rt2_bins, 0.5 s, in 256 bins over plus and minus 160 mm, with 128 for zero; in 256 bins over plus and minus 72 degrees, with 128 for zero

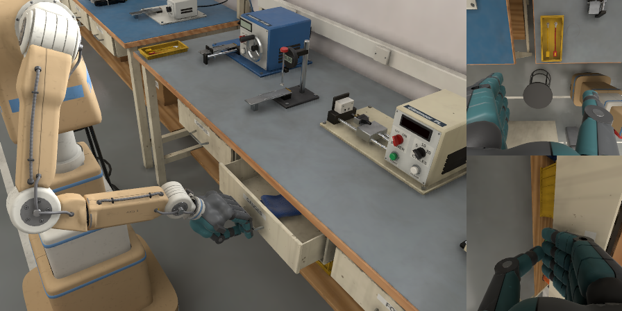R 382 -393 20, 71 0 -71, 71 1 71, 0, tips 0 -12 180, 43 6 183, 14 6 183, -14 6 183, -43 6 183. L 473 699 461, 3 0 -100, 0 -100 0, 156, tips 0 97 180, 43 -93 183, 14 -93 183, -14 -93 183, -43 -93 183. Camera -115 -1193 942, 42 70 -58, 86 -52 0

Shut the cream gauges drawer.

0 173 127 128 128 128 128 255 128 121 131 128 131 129 128 131 129 128 131 129 128 131 129 128 128 128 128 128 128 0 128 128 128 128 128 128 128 128 128 128 128 128 128 128 128
